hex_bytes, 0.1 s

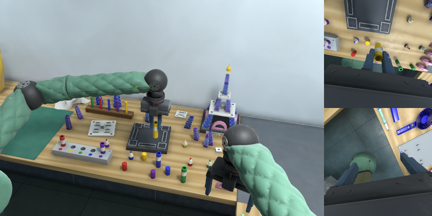R 209 718 623, 0 100 0, 88 0 -48, 110. L -3 795 1064, 1 100 0, 97 -1 -22, 20. Base. Camera 1767, 2 55 83, 100 -3 0

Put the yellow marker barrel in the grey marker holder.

8008008008008008000007CA6E57E7800800800FF5800800800
